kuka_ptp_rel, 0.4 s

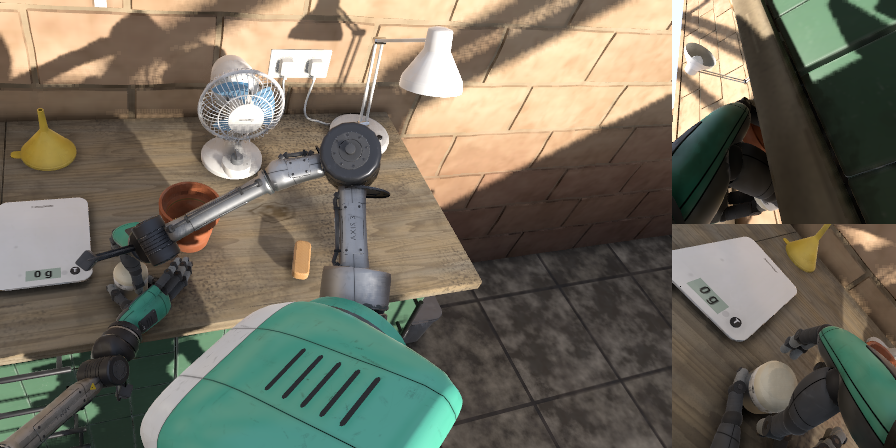R joints -25 133 29 125 73 -64 103, 490 -253 63, 0 0 -100, 85 -52 0, 84, tips 15 -3 124, 24 96 126, 6 96 126, -10 40 66, -21 39 59. L joints 90 8 -111 92 -58 -20 63, 475 -264 21, 79 -58 -20, 58 81 -10, 96, tips 13 7 124, 22 -65 125, 4 -142 112, -16 -136 106, -36 -119 90. Torso joints 226. Camera 19 245 974, 16 -67 -72, -87 -44 22

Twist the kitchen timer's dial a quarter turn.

R: PTP_REL {A1 6.06, A2 -2.19, A3 1.30, A4 -0.09, A5 5.90, A6 -2.83, A7 -6.91}
R: GRIP(83.9)
L: GRIP(80.3)
